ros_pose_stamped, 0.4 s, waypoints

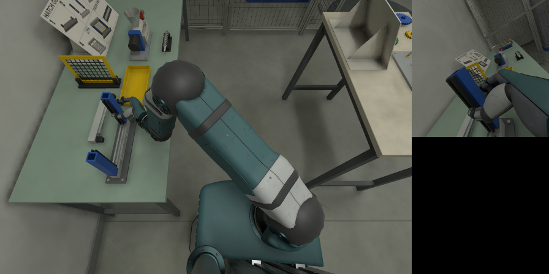R 424 563 138, -4 95 -30, 100 4 1, 34, tips 15 21 124, 21 69 126, 4 70 125. Base. Camera 3 178 800, 44 3 -90, 8 -100 0
pose: {position: {x: 0.4243, y: 0.5628, z: 0.1385}, orientation: {x: -0.555, y: -0.585, z: -0.413, w: 0.424}}
gripper: {position: 0.0337}
thumb: {thumb_x: 0.0153, thumb_y: 0.0210, thumb_z: 0.1245}
index: {index_x: 0.0210, index_y: 0.0694, index_z: 0.1256}
middle: {middle_x: 0.0040, middle_y: 0.0700, middle_z: 0.1252}
base: {forward: 0.0000, left: 0.0000, turn_left: 0.000}

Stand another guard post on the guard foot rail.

pose: {position: {x: 0.4236, y: 0.5622, z: 0.1301}, orientation: {x: -0.558, y: -0.581, z: -0.412, w: 0.425}}
gripper: {position: 0.0195}
thumb: {thumb_x: 0.0172, thumb_y: 0.0424, thumb_z: 0.1192}
index: {index_x: 0.0201, index_y: 0.0545, index_z: 0.1216}
middle: {middle_x: 0.0043, middle_y: 0.0613, middle_z: 0.1223}
